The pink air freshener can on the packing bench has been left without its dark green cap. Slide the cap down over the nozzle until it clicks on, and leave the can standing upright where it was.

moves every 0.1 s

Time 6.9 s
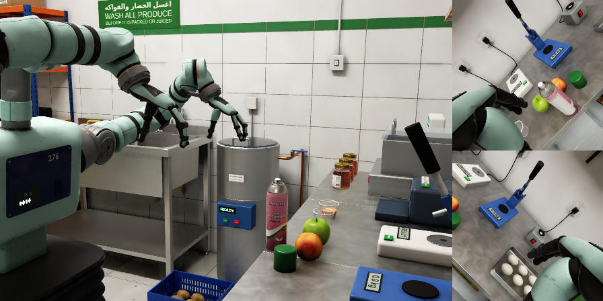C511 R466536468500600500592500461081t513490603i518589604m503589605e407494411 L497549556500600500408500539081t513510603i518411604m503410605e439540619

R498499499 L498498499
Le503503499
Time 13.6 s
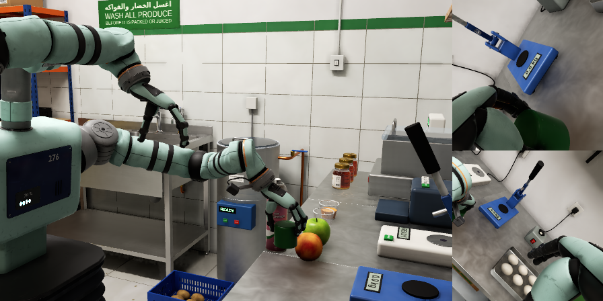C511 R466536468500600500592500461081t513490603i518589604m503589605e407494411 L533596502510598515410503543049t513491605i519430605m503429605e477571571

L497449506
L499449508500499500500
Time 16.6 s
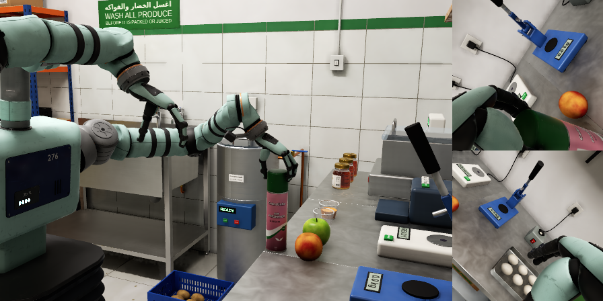C511 R466536468500600500592500461081t513490603i518589604m503589605e407494411 L530570531509599514408502539049t512490605i519430605m503428605e470558592

L499507500t504467491i498519498
L499507500
hold
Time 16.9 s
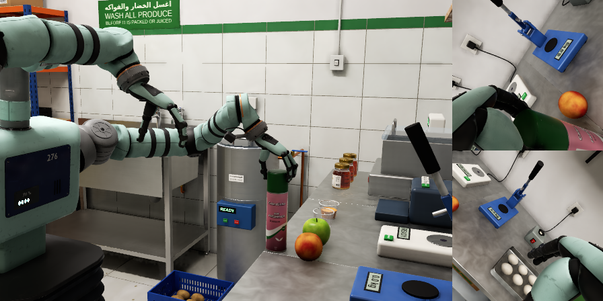C511 R465536468500600500592500461081t513490603i518589604m503589605e408494411 L530571531509599514408502539049t512490604i518429605m503428605e470558592

L500508500
hold
Lt503467491i499520497m501514497
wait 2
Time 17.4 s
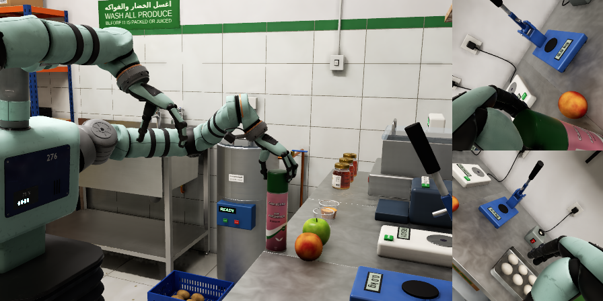C511 R465536468500600500592500461081t513490603i518589604m503589605e408494411 L530571531509599514408503539049t512490604i517429605m503428605e470559592

L500504501
L500500501
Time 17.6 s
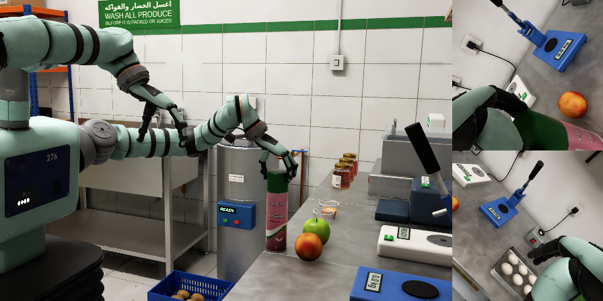C511 R466536468500600500592500461081t513490603i518589604m503589605e408494411 L530571531509599514408502539049t512490604i517429605m503428605e470558592

L500498501
L499497501
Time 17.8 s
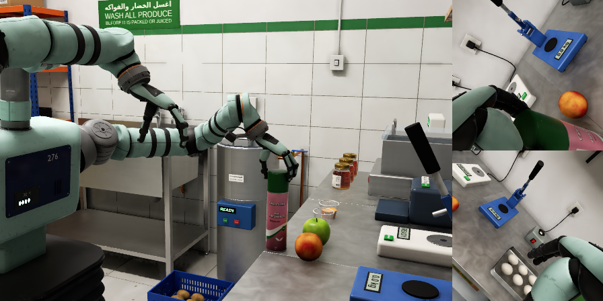C511 R466536468500600500592500461081t513490603i518589604m503589605e408494411 L531570531508599515408502539049t512490604i518429605m503428605e471558592

hold
hold
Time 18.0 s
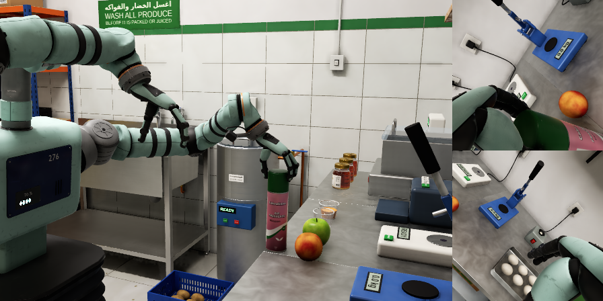C511 R466536468500600500592500461081t513490603i518589604m503589605e407494411 L531570531508599515408501539049t512490604i518429605m503428605e470558592

hold
hold
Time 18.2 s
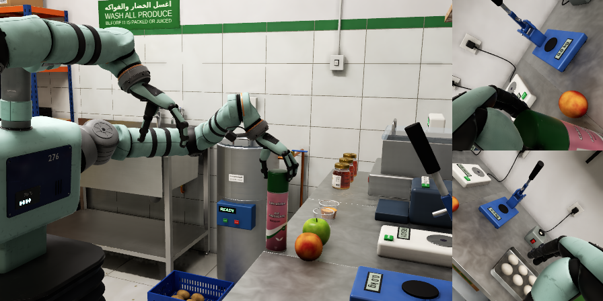C511 R466536468500600500592500461081t513490603i518589604m503589605e407494411 L531570531508599515408502539049t512490604i518429605m503428605e470558592

hold
L499498499
L499499499t502474495i500515499m501510499
L498499499t500491499i500505500m500504500
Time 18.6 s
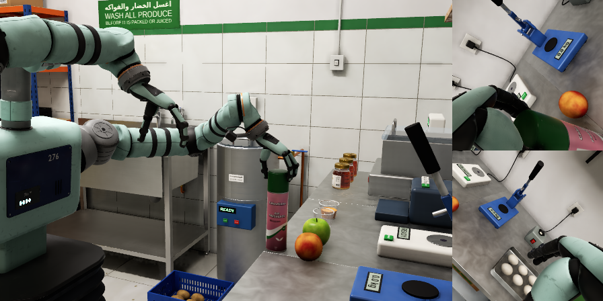C511 R466536468500600500592500461081t513490603i518589604m503589605e407494411 L531570531508599515408502539049t512490604i518429606m503428605e471558592

Lt500501500i500499500m500499500
Lt500501500i499499500m500499500
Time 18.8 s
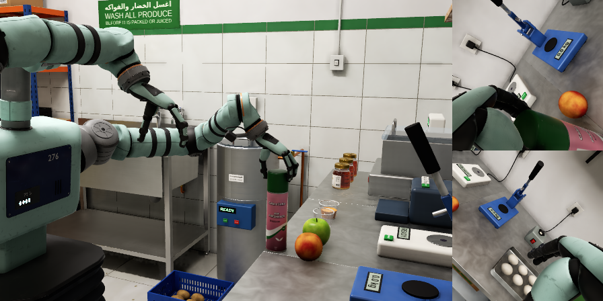C511 R466536468500600500592500461081t513490603i518589604m503589605e407494411 L530570531508599515408502539052t512492604i518428606m503427605e470558592

Lt500501500i499498500m500498500
Lt500501500i500498500m500498500
Lt500506500i500494500m500494500
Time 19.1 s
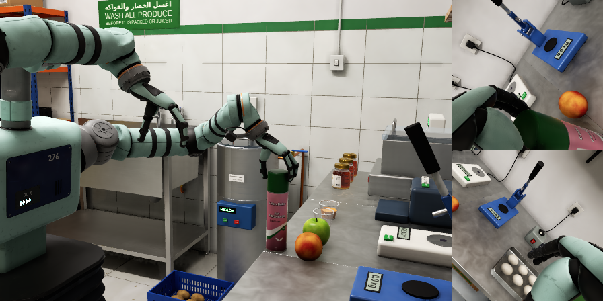C511 R466536468500600500592500461081t513490603i518589604m503589605e407494411 L531570531508599515408502539055t512493604i518426606m503425605e470558592

Lt500513499i500490500m500490500
Lt500514499i500488499m500488500
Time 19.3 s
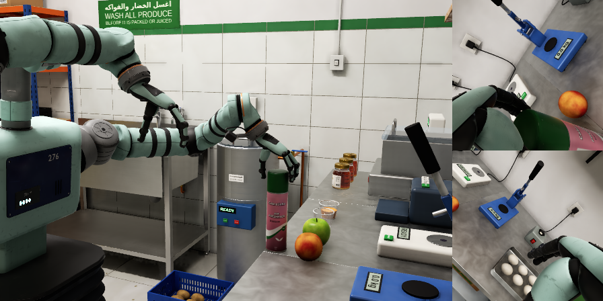C511 R466536468500600500592500461081t513490603i518589604m503589605e407494411 L531570531508599515408501539069t512500604i518419606m503419605e470558592

Lt500509500i500493500m501492500
Li500498500m501498500
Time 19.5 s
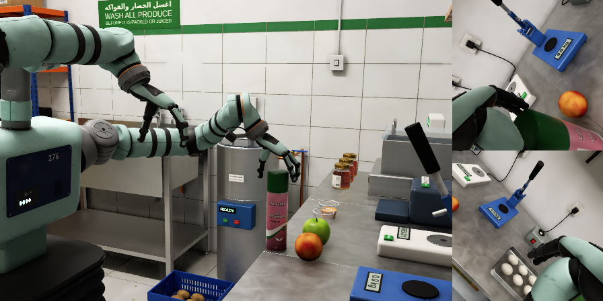C511 R466536468500600500592500461081t513490603i518589604m503589605e407494411 L531570531508599515408501539081t512507604i518414605m503414605e470558592

Lt501500501
L499497499t501501500i500499500m500499500
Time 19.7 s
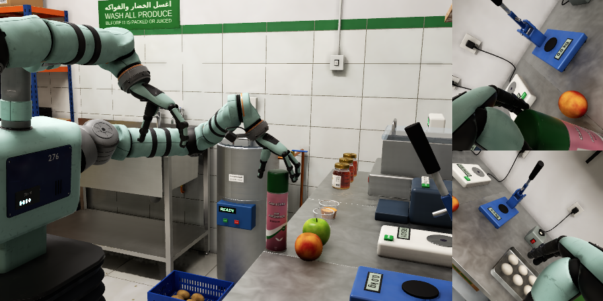C511 R466536468500600500592500461081t513490603i518589604m503589605e407494411 L531570531508599515408501539080t512507604i518415606m504415605e470558592

L498490498
L498481496
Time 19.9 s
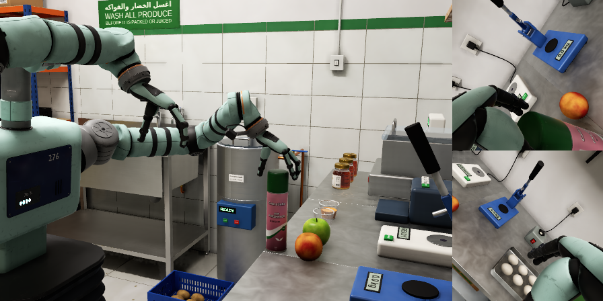C511 R466536468500600500592500461081t513490603i518589604m503589605e407494411 L531568531508599515408501539081t513508604i518413605m504413605e471557591

L497470494
L493462494
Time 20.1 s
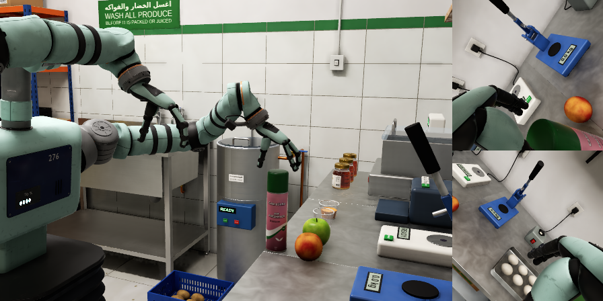C511 R466536468500600500592500461081t513490603i518589604m503589605e407494411 L530561529508599515408501539081t513508604i518413605m503413605e472553590

L483461499
L474464504
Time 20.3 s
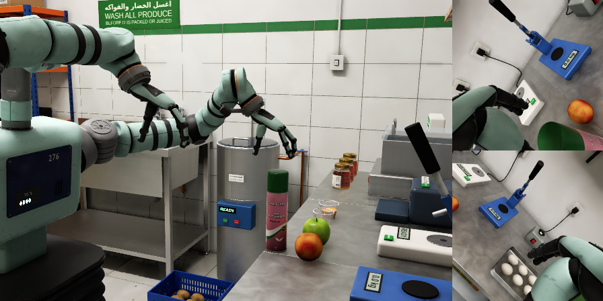C511 R466536468500600500592500461081t513490603i518589604m503589605e407494411 L526553530508599515408502539081t513508604i518413605m503413605e472548589

L473474508
L477484509e492491511
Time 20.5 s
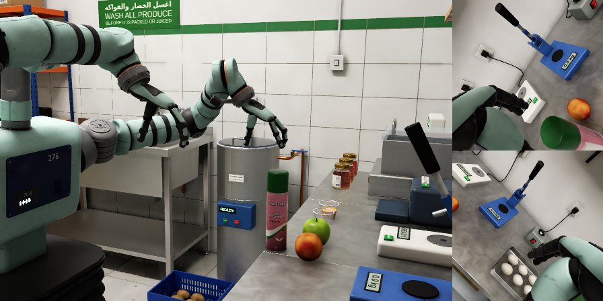C511 R466536468500600500592500461081t513490603i518589604m503589605e407494411 L520548532509599515408502539081t513508604i518413605m503413605e470543592

L486492506
hold
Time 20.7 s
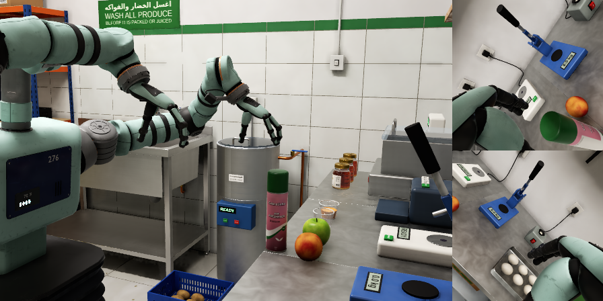C511 R466536468500600500592500461081t513490603i518589604m503589605e407494411 L518547533508599515408502539081t513508604i518413605m503413605e469542594

hold
L499498498
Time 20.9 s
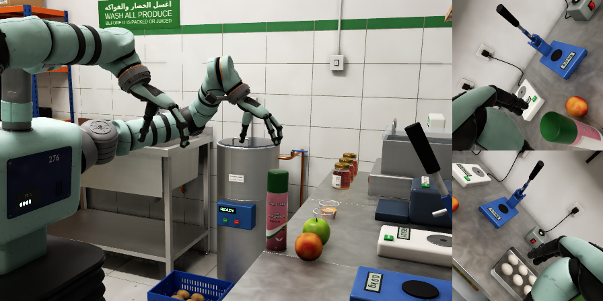C511 R466536468500600500592500461081t513490603i518589604m503589605e407494411 L519547533508599515408502539081t513508604i518413605m503413605e469542594

hold
hold
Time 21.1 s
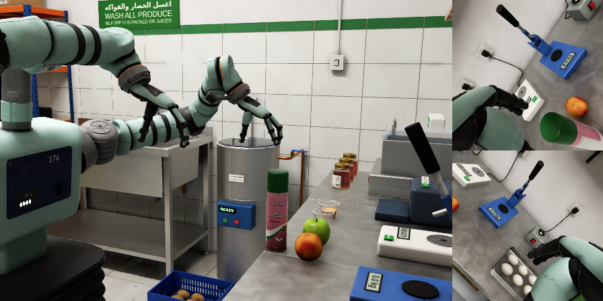C511 R466536468500600500592500461081t513490603i518589604m503589605e407494411 L518547532508599515408501539081t513508604i518413605m503413605e469542594

hold
hold
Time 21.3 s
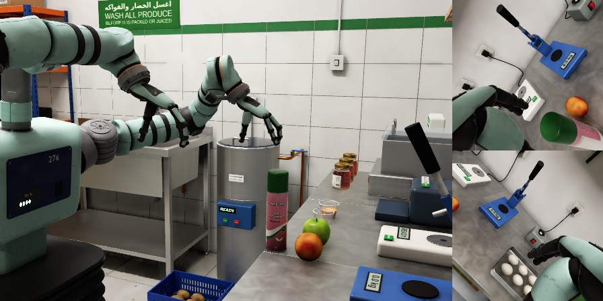C511 R466536468500600500592500461081t513490603i518589604m503589605e407494411 L518547533508599515408502539081t513508604i518413605m503413605e469542594

hold
hold
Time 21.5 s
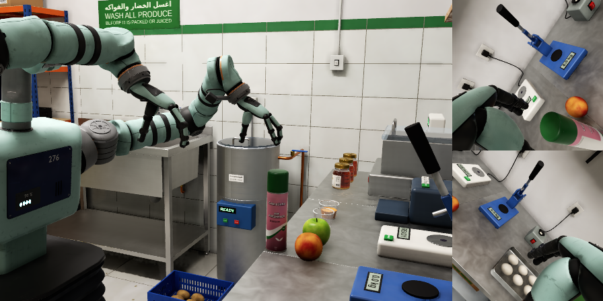C511 R466536468500600500592500461081t513490603i518589604m503589605e407494411 L518547532508599515408501539081t513508604i518413605m503413605e469542594

hold
hold
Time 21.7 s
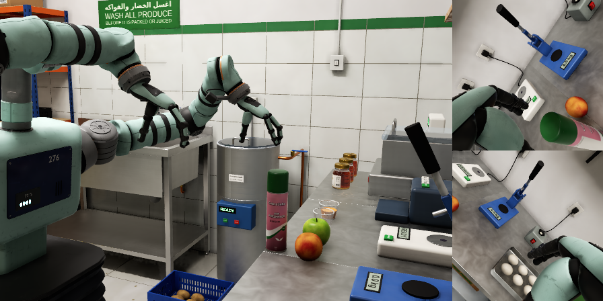C511 R466536468500600500592500461081t513490603i518589604m503589605e407494411 L518547532508599515408501539081t513508604i518413605m503413605e469542594

hold
hold
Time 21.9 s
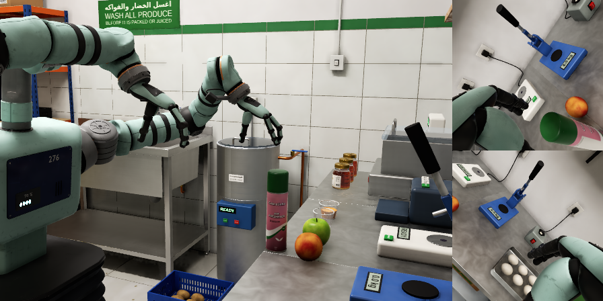C511 R466536468500600500592500461081t513490603i518589604m503589605e407494411 L518547532508599515408501539081t513508604i518413605m503413605e469542594

done
